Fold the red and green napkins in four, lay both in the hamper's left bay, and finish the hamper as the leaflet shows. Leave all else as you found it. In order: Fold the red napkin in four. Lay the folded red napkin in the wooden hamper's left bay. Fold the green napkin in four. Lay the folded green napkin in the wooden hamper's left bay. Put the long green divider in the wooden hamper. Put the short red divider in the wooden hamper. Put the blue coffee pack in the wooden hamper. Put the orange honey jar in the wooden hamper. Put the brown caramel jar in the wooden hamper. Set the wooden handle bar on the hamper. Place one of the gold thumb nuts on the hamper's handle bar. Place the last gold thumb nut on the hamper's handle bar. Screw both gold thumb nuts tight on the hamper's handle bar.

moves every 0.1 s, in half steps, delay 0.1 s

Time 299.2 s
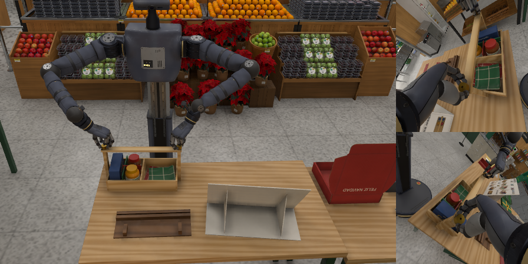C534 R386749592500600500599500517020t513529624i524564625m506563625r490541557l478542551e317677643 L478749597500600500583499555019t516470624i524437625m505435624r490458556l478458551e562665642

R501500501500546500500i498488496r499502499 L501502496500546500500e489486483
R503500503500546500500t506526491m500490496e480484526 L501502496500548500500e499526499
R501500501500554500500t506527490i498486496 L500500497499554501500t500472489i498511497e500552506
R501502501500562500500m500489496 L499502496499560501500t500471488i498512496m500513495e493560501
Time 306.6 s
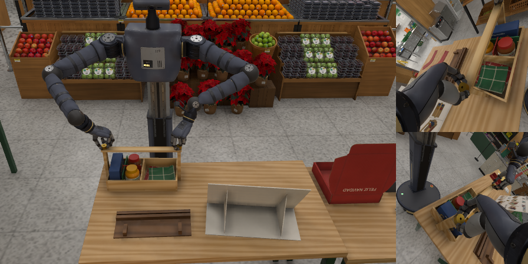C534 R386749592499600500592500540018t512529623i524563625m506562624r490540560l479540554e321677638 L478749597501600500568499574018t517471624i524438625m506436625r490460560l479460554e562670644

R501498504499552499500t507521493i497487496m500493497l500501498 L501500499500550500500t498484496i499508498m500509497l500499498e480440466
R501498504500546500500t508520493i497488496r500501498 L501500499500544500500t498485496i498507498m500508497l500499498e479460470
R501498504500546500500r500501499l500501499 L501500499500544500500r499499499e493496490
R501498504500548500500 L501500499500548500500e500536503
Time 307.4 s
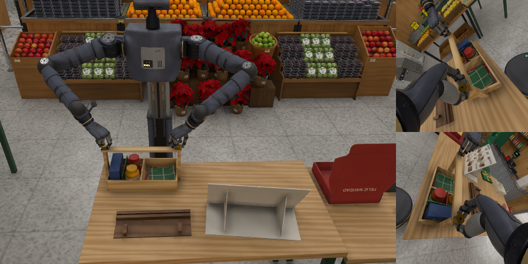C534 R386749592499600500593501462019t514529623i524564625m506562624r490542556l478542551e311673652 L478749597501600500600499504020t516472624i524438626m506436625r490458556l478458551e558667638

R504500504501564499500e493524527 L500498497500566500500
R504500504500566500500e497544528 L499500499500568500500
R506500506500574500500e507564527 L499500499500576500500
R507498504500586500500t507523492i498485495m500492497e516570515 L499500499500588500500
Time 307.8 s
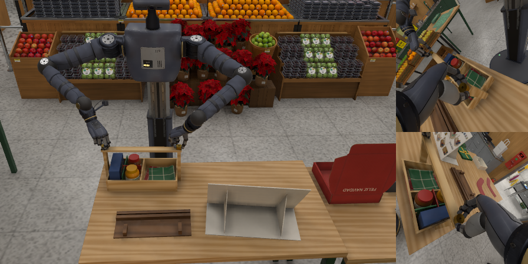C534 R385749592500600501565501424019t514529623i524564625m506562624r490543556l478542551e309677657 L478749596500600500590500457020t516472625i524438626m506437625r490457556l478458551e552671632

R506498503500596500500 L499500499500596500500
R506500503499602499500 L499500499501602499500t497485496i499506498m500506498
R507500501497606500500 L497500500501606499500e422494454
R506500500500606500500 L497500500501606499500e422484457
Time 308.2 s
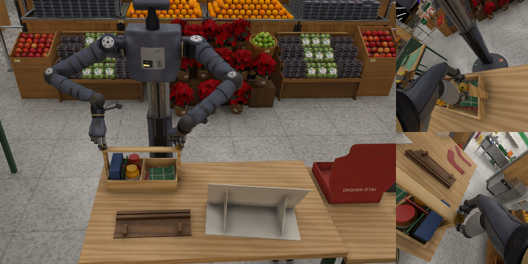C534 R385749593500600500503500400019t514529623i525564625m506562624r490543556l478542551e314691658 L478749596499600500543500410020t516472625i524438626m506437625r490457556l478458551e538673622

R507498499500582500500 L496498501500584497500
R507498499500542500500 L496498501500542497500
hold
L496500501500502500500
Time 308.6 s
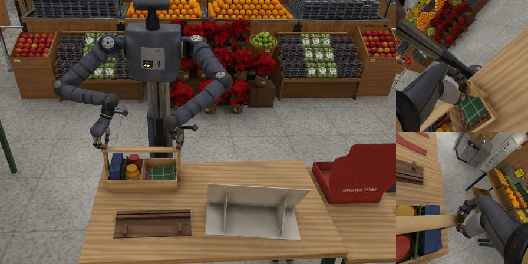C534 R385749593500600500449500414019t514529623i525564625m505562624r490543556l478542551e326703651 L478749596500600500489500401020t516472625i524438626m506436626r490457556l478458551e527671616

Rt508522492i497486495m500494497
R507498499500500500500
hold
hold
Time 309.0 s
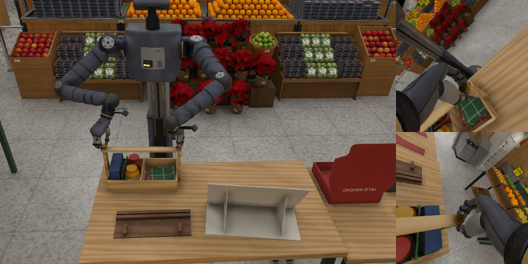C534 R385749593500600500448500415019t514529623i524564625m505562624r490543556l478542551e326703651 L478749596500600500488500401020t516472625i524438626m506436626r490457556l478458551e527671616

Rt504511497i498492498m500496499 Lt498493498i499503499m500503499
R506498497t500499500i500499500m500499500 L496498501t500501500i500501500m500501500
Rt500498500i500501500m500501500 Lt500502500i500499500m500499500
R504498499t501498500i500503500m500503500 Lt500503500i500497500m500497500
Rt501497500i500504500m500504500 Lt499503500i500496500m500496500
Rt501493500i500508500m500509500r500499502l500499501 Lt499507500i500490500m500492500r500501502l500501501
